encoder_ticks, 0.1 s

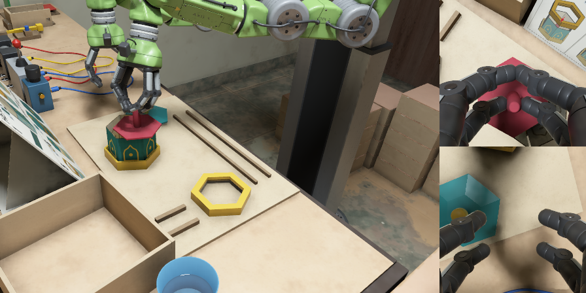R joints 7 18 40 59 126 153 132, 594 -222 144, 5 16 -99, 94 -33 -1, 48, tips 18 -32 147, 18 32 147, -18 32 147, -18 -32 146. L joints -28 22 60 24 120 115 -70, 644 0 182, 35 23 -91, 56 -83 0, 0, tips 18 7 144, 18 -3 143, -18 -12 146, -18 16 146. Torso joints 700. Base. Camera 986 700 634, -53 -61 -58, -78 62 7
2131,2256,2501,2718,3485,3789,3553,48,18,-32,147,18,32,147,-18,32,147,-18,-32,146,1725,2301,2728,2323,3415,3354,1255,0,18,7,144,18,-3,143,-18,-12,146,-18,16,146,700,0,0,2048

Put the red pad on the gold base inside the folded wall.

2131,2256,2500,2718,3486,3788,3554,48,18,-32,147,18,32,147,-18,32,147,-18,-32,146,1693,2324,2691,2323,3431,3324,1268,0,18,-6,137,18,17,131,-18,17,130,-18,-14,131,700,0,0,2048
